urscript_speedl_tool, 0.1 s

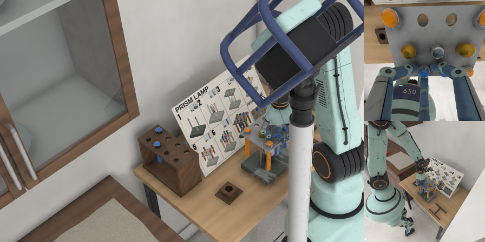R 224 1260 1195, 0 100 0, 98 0 21, 31, tips 0 -24 146, 20 12 146, -20 11 146. Base. Camera 2231, -6 70 72, 100 9 0

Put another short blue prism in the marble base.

speedl(in_tool([0.000, 0.000, -0.009, 0.00, 0.00, 0.00]), a=5)
rq_move(171)
set_thumb([0.000, -0.016, -0.001])
set_index([0.010, 0.006, -0.001])
set_middle([0.011, -0.003, -0.003])
set_base([0.000, 0.000, 0.00])
